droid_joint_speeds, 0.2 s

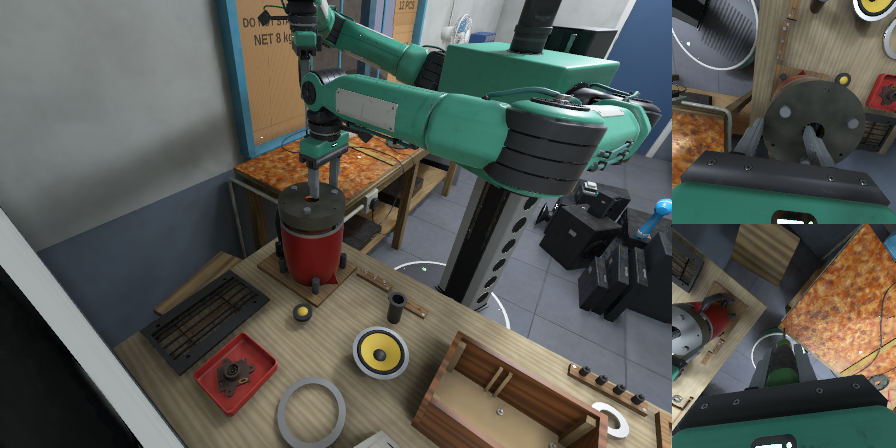R joints 115 57 -88 110 111 -107 -109, 499 -296 401, 0 0 -100, -26 -97 0, 29. L joints 99 14 -94 91 -81 88 12, 568 -27 245, 0 0 -100, 90 43 0, 59. Torso joints 602. Base. Camera 837 515 602, -39 -69 -61, -88 46 4

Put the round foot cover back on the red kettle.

[0.00, 0.00, 0.00, 0.00, 0.00, 0.00, 0.00, 1.00, -0.04, 0.00, -0.02, 0.01, -0.03, -0.02, -0.06, 0.56, 0.000, 0.000, 0.000, 0.00]
